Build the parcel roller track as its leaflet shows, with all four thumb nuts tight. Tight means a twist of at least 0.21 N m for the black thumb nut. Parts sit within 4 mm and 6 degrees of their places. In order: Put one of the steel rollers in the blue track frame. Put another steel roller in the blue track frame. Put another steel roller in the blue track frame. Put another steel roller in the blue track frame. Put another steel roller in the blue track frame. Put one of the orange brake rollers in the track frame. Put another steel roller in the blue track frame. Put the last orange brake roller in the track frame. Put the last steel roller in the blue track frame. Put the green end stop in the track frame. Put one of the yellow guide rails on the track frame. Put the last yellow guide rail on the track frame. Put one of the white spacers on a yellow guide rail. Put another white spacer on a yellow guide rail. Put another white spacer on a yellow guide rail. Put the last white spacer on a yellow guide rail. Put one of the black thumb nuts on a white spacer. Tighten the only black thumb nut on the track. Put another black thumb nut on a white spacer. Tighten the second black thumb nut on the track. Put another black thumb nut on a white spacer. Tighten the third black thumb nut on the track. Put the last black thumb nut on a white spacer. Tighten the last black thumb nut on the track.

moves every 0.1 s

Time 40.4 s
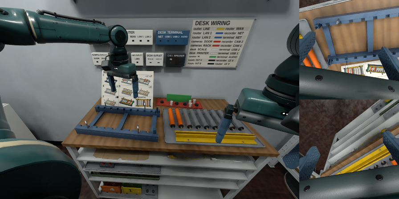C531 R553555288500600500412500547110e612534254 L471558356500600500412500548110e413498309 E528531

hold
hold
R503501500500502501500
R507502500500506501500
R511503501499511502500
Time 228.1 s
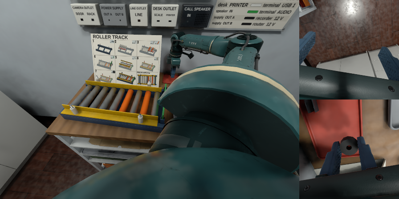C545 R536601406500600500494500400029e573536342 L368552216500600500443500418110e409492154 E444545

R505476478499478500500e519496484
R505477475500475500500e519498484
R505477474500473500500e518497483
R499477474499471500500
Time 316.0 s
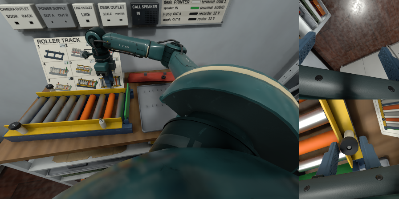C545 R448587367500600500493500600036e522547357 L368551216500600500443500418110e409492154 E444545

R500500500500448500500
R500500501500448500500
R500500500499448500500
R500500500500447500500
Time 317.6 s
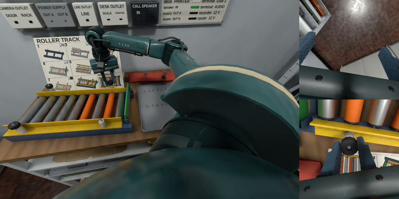C545 R448587366500600500407500463027e522545357 L368550216500600500443500418110e409492154 E444545

R500500500500553500500
R500500500500553500500
R500500500500553500500
R500500500500552500500
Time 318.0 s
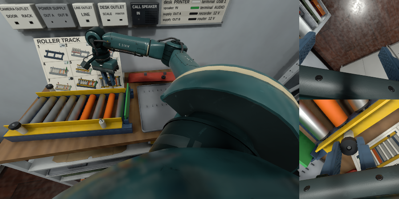C545 R448587366500600500405500532027e522545357 L368551216500600500443500418110e409492154 E444545

R500500500500552500500
R500500500500553500500
R500500500500553500500
R500500500500553500500
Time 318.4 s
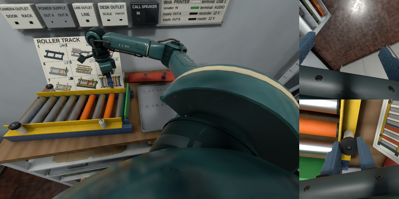C545 R448587367500600500466500594027e522546357 L368551216500600500443500418110e409492154 E444545

R500500500500552500500
R500500500500552500500
R500500500500552500500e501499500
R500500500500552500500
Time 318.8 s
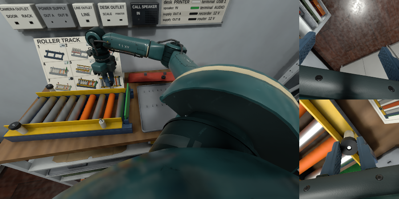C545 R448588367500600500543500590027e522547357 L368551216500600500443500418110e409492154 E444545

R500500500500552500500
R500500500500553500500
R500500500500553500500
R500500500500552500500
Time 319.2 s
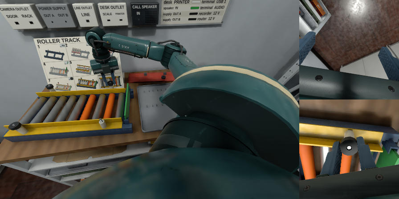C545 R449588367500600500594500533027e522547357 L368551216500600500443500418110e409492154 E444545

R500500500500552500500
R500500500500553500500
R500500500500553500500
R500500500500553500500
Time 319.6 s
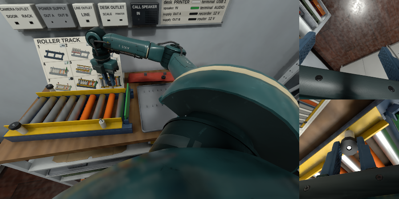C545 R449588367500600500593500464027e521548357 L368551216500600500443500418110e409492154 E444545

R500500500500553500500e499500500
R500500500500553500500
R500500500500549500500
R500500500500530499500
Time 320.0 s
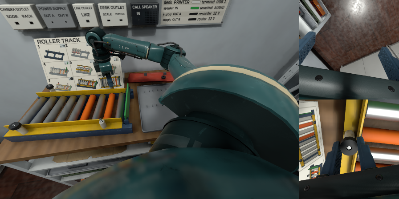C545 R449588366500600500542500409027e521549357 L368551216500600500443500418110e409492154 E444545

R500500500500511500500
hold
hold
R500500500500497500515
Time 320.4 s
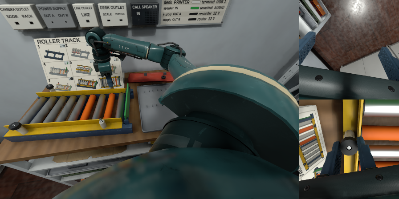C545 R449588366500600500533500405027e521549357 L368551216500600500443500418110e409492154 E444545

R500500500500490500510
R500500500500472500500
R500500500500455500500
R500500500500447500500
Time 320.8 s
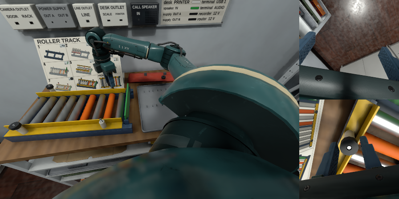C545 R449588366500600500567500426037e521549357 L368551216500600500443500418110e409492154 E444545

R500500500500445500500
R501500500500445500500
R501500500500445500500
R500500500500445500500
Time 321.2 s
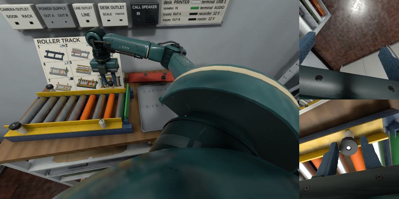C545 R449588367500600500600500500037e522548357 L368551216500600500443500418110e409492154 E444545

R500500500500445500500
R500500500500444500500e500494501
R500500501500445500500
R500500501500445500500
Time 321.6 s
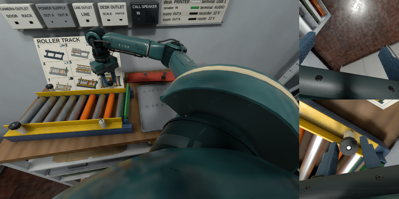C545 R449588367500600500567500574037e522546357 L368551216500600500443500418110e409492154 E444545

R500500500500445500500
R500500500499445500500
R500500500499445500500
R500500500500445500500
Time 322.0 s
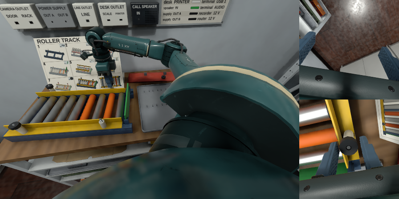C545 R448588367500600500479500598037e522546357 L368551216500600500443500418110e409492154 E444545

R500500500500445500500
R500500500500445500500
R500500500500445500500
R500500500500445501500
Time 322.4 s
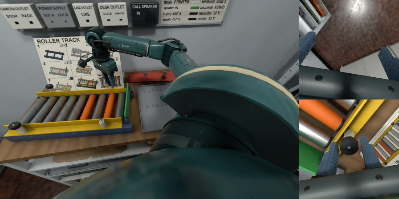C545 R448588367500600500413500550037e522545357 L368551216500600500443500418110e409492154 E444545

R500500500499445500500
R500500500500445500500
R499500500500445500500
R500500500500445500500
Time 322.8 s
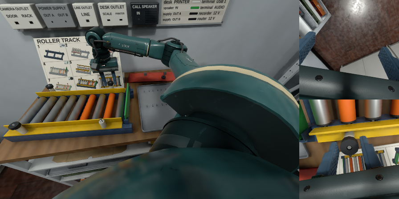C545 R448588366500600500405500469037e522545357 L368551216500600500443500418110e409492154 E444545

R500500500500445500500
R500500500500445500500e502496500
R500500500500449500479
R500500500500471500500
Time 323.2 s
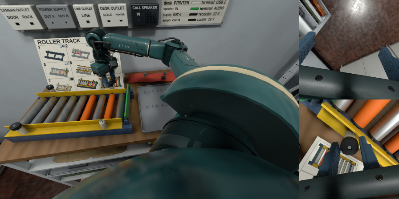C545 R449589366500600500452500412029e522545357 L368552216500600500443500418110e409492154 E444545

R500500500500498500500
R500500500500526500500
R500500500500546500500
R500500500500553500500
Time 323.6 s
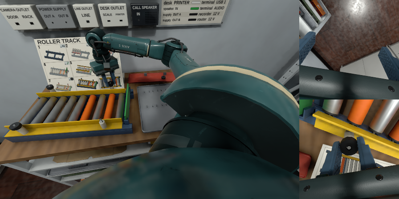C545 R448588366500600500418500442028e522545357 L368552216500600500443500418110e409492154 E444545

R501500500500554500500
R501500500500555500500
R501500500500556500500
R500500500500556500500
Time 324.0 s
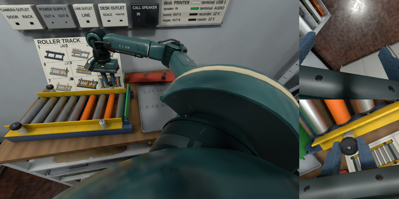C545 R448589366500600500403500522028e522546357 L368552216500600500443500418110e409492154 E444545

R500500500500555500500e501499500
R500500500500555500500
R500500500500555500500
R500500500500555500500
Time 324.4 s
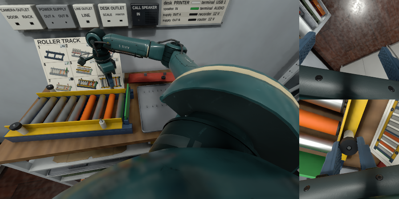C545 R448589367500600500451500587028e522546357 L368552216500600500443500418110e409492154 E444545

R500500500500555500500
R500500500500556500500
R500500500500555500500
R500500500500555500500
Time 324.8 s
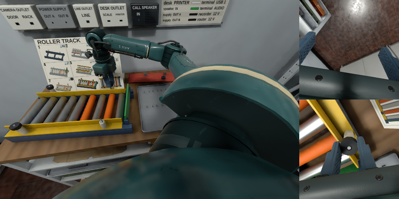C545 R448589367500600500532500595028e522547357 L368552216500600500443500418110e409492154 E444545

R500500500500555500500e501500500
R500500500500555500500
R500500500500555500500
R500500500500555500500
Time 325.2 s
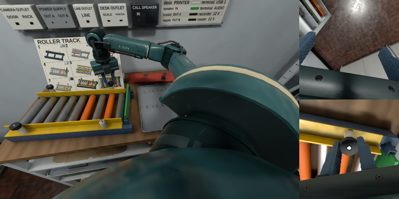C545 R449589367500600500587500549028e522548357 L368551216500600500443500418110e409492154 E444545

R500500500500555500500
R500500500500555500500
R500500500500555500500
R500500500500555500500e501500500
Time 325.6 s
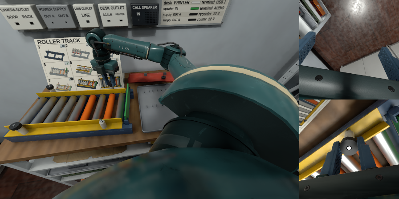C545 R449589367500600500591500459028e522549357 L368551216500600500443500418110e409492154 E444545

R500500500500556500500
R500500500500555500500
R500500500500551500500
R500500500500532500500
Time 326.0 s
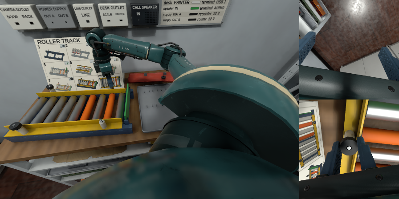C545 R449589366500600500537500407028e521549357 L368551216500600500443500418110e409492154 E444545

hold
R500500500500502500500
hold
hold
R501500500500497500514
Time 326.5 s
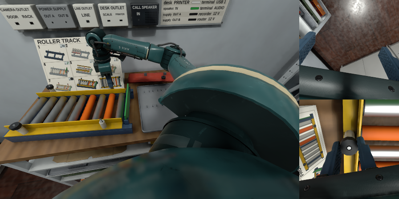C545 R449589366500600500533500405028e521550357 L368551216500600500443500418110e409492154 E444545

R501500500500490500509
R500500500500473500500
R499500500500457500500
R500500500500450500500
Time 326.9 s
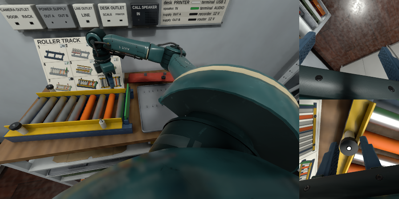C545 R449589366500600500566500424037e521549357 L368551216500600500443500418110e409492154 E444545

R500500500500448500500
R500500500500448500500
R500500500500447500500
R500500500500447500500
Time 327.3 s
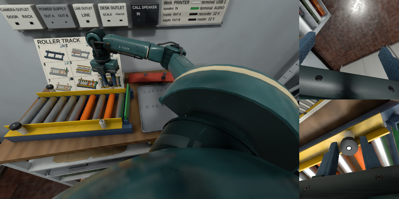C545 R449589367500600500600500494037e522549357 L368551216500600500443500418110e409492154 E444545

R500500500500448500500
R500500500500448500500
R500500500500448500500
R500500500500447500500e501495501
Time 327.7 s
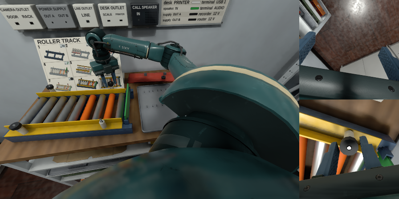C545 R449589367500600500574500567037e522548357 L368551216500600500443500418110e409492154 E444545

R500500500500447500500
R500499500500447500500
R500500500499448500500
R501500500499448500500
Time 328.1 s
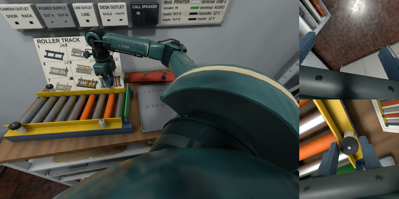C545 R448588367500600500503500600037e522546357 L368551216500600500443500418110e409492154 E444545

R500500500500448500500
R500500500500448500500
R500500500500448500500
R500500500500448501500
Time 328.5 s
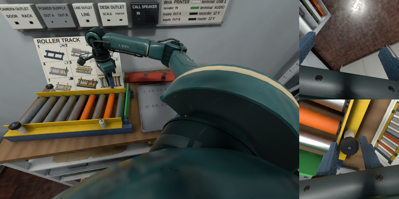C545 R448588366501600500438500579037e522546357 L368551216500600500443500418110e409492154 E444545

R500500500500447500500
R500501500500447500500
R499500500500447500500
R500500500500448500500
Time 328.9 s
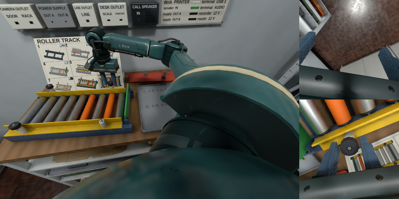C545 R448588366500600500400500501037e522545357 L368551216500600500443500418110e409492154 E444545

R500500500500448500500
R500500500499448500500
R500500500500452500479e501496500
R500500500500473500500
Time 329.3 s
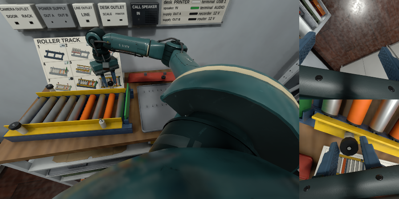C545 R448589366500600500427500431034e522545357 L368551216500600500443500418110e409492154 E444545

R500500500500498500500
R500501500500524500500
R500501500500544500500
R500501500500552500500
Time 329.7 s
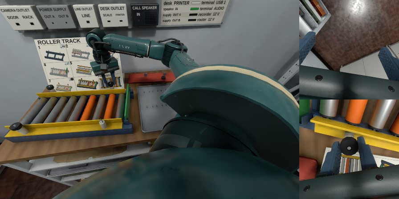C545 R448589366500600500411500454029e522546357 L368552216500600500443500418110e409492154 E444545

R500501500500552500500
R500501500500552500500
R500501500500553500500
R500501500500553500500
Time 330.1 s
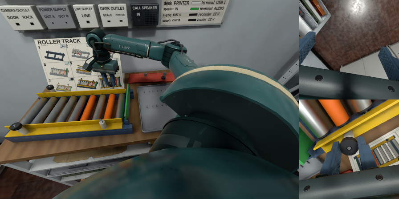C545 R448589366500600500405500532029e522547357 L368552216500600500443500418110e409492154 E444545

R501501500500552500500
R501501500500553500500e499497501
R501501500500552500500
R501501500500553500500
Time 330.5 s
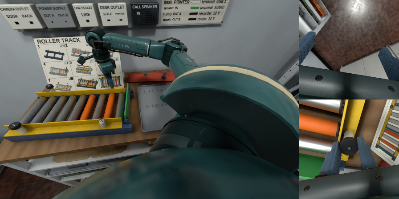C545 R448588367500600500448500585029e522545357 L368551216500600500443500418110e409492154 E444545

R500501500500552500500
R500501500500552500500
R500501500500553500500
R500501500500552500500
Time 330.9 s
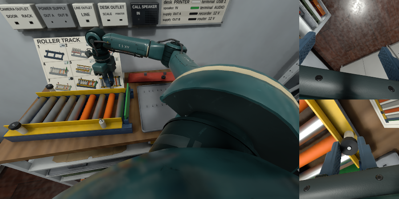C545 R448588367500600500524500597029e522546357 L368551216500600500443500418110e409492154 E444545

R500501500500552500500
R500501500500553500500
R501501500500553500500
R501501500500552500500
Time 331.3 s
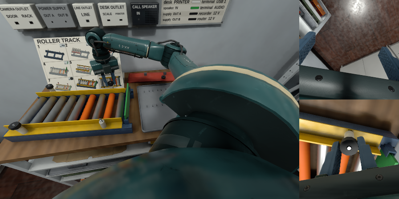C545 R449588367500600500591500542029e522547357 L368551216500600500443500418110e409492154 E444545

R500501500500553500500
R500501500500553500500
R500500500500553500500
R500500500500552500500
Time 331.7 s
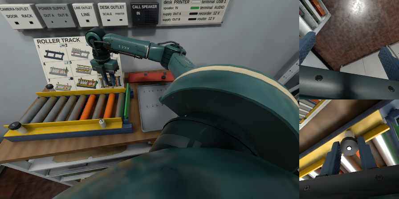C545 R449588367500600500593500464029e521548357 L368551216500600500443500418110e409492154 E444545

R500500500500552500500e500499500
R500500500500552500500
R500501500500550500500
R500500500500531500500
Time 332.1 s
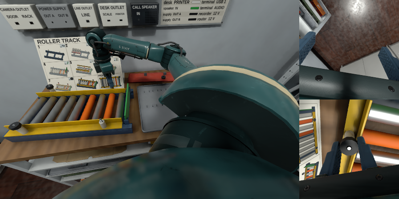C545 R449588366500600500542500409029e521549357 L368551216500600500443500418110e409492154 E444545

R500500500500511500500
hold
hold
R500500500500497500514
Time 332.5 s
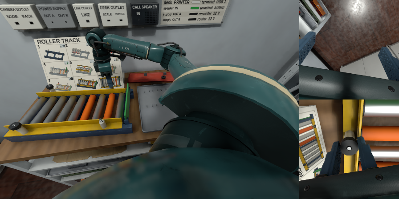C545 R449588366500600500533500405029e521549357 L368551216500600500443500418110e409492154 E444545

R500500500500490500508
R500500500500473500500
R500500500500457500500
R500500500500449500500
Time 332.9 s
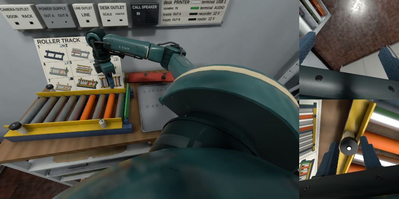C545 R449588366500600500566500425037e521549357 L368551216500600500443500418110e409492154 E444545

R500500500500448500500
R500500500500448500500
R500500500500447500500
R500501500500448500500
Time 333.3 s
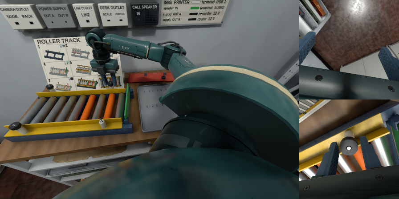C545 R449588367500600500600500494037e522548357 L368551216500600500443500418110e409492154 E444545

R500501500500448500500
R500500500500447500500
R500499500500447500500
R500500500500448500500
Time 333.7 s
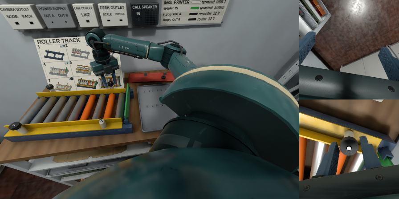C545 R449589367501600500574499567037e522548357 L368551216500600500443500418110e409492154 E444545

R500500500500448500500
R500500500499447500500
R500500500499447500500e500494501
R500500500500448500500
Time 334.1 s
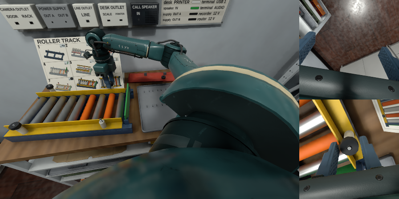C545 R448589367501600500513500599037e522546357 L368551216500600500443500418110e409492154 E444545

R500499500500448501500
R500500500500447501500
R500501500500447500500
R500500500500448500500
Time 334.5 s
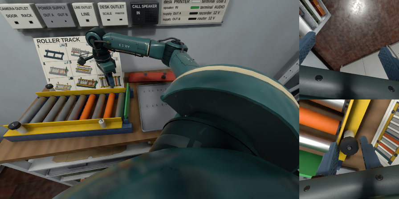C545 R448588366500600500438500579037e522545357 L368550216500600500443500418110e409492154 E444545

R499500500500448500500
R500500500500448500500
R500500500500447500500
R500499500500447500500
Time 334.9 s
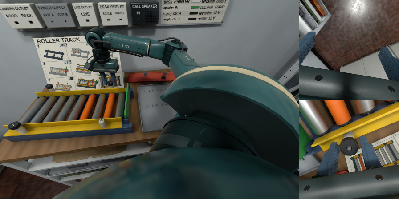C545 R448588366500600500401500511037e522545357 L368550216500600500443500418110e409492154 E444545

R500500500500448500500
R500500500500447500500
R500500500500451500479
R500500500500472499500
